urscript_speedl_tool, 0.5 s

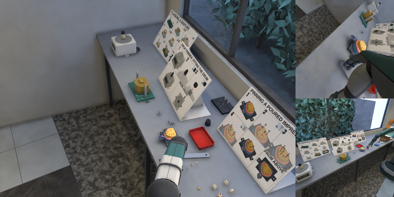R 153 1108 814, 28 95 -11, -17 17 97, 80, tips 15 0 124, 21 95 125, 4 94 125. Base. Camera 1940, 0 66 75, 100 0 0

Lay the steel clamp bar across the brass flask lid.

speedl(in_tool([0.010, 0.044, -0.011, -0.01, -0.01, -0.03]), a=5)
rq_move(40)
set_thumb([0.000, 0.000, 0.000])
set_index([0.000, 0.000, 0.000])
set_middle([0.000, 0.000, 0.000])
set_base([0.000, 0.000, 0.000])
